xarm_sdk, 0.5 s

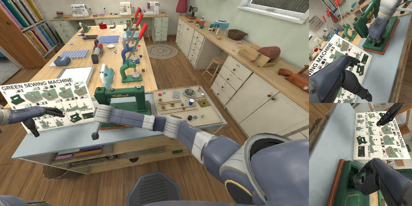R 503 199 81, 37 -21 -91, 50 87 0, 15, tips 15 26 124, 16 67 125, 6 45 63, -10 43 56, -22 42 51. L 448 435 174, 0 0 -100, -79 62 0, 96, tips 15 12 123, 21 -106 124, 4 -106 125, -13 -107 122, -28 -104 102. Base. Head -11 50. Camera 110 -13 624, 63 -13 -76, -20 -98 0
right.set_servo_cartesian([502.6, 199.3, 80.7, 179.9, 25.2, 150.1])
right.set_gripper_position(130)
right.move_thumb(15.3, 26.3, 124.3)
right.move_index(15.6, 67.2, 125.0)
right.move_middle(6.3, 44.8, 62.9)
right.move_ring(-10.2, 43.3, 56.0)
right.move_little(-22.0, 41.6, 50.6)
left.set_servo_cartesian([448.2, 435.4, 174.3, -179.9, 0.1, -128.0])
left.set_gripper_position(850)
left.move_thumb(15.0, 12.0, 123.1)
left.move_index(21.1, -105.7, 124.2)
left.move_middle(4.0, -106.2, 125.3)
left.move_ring(-12.5, -106.9, 121.5)
left.move_little(-28.1, -104.4, 102.2)
base.move(0.0, 0.0, 0.0)
head.move(-11.4, 49.8)

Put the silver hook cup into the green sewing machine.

right.set_servo_cartesian([503.5, 199.5, 79.2, 179.8, 25.2, 150.1])
right.set_gripper_position(1)
right.move_thumb(15.5, 32.2, 123.2)
right.move_index(15.6, 63.3, 124.0)
right.move_middle(6.3, 44.8, 65.0)
right.move_ring(-10.2, 42.4, 57.0)
right.move_little(-20.9, 41.6, 52.7)
left.set_servo_cartesian([448.0, 435.8, 174.2, -179.9, 0.1, -128.0])
base.move(0.1, 0.1, 0.0)
